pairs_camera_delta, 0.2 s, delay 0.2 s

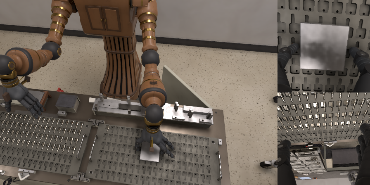R -515 81 886, -2 79 61, 99 10 -10, 126, tips 0 -75 145, 23 74 147, 0 74 147, -23 74 147. L 54 271 930, -3 80 60, -99 -11 10, 98, tips 0 60 145, 23 -102 129, 0 -56 147, -23 -102 129. Camera 1758, -2 -55 -84

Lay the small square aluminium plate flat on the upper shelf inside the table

R: position x=+0 y=+0 z=+0 | L: position x=+2 y=+1 z=+1 rotation rx=+0.1 ry=+0.0 rz=+0.0 grip=-17 thumb thumb_x=+0 thumb_y=-20 thumb_z=+2 index index_x=+0 index_y=+6 index_z=+5 middle middle_x=+0 middle_y=+34 middle_z=-2 ring ring_x=+0 ring_y=+6 ring_z=+5
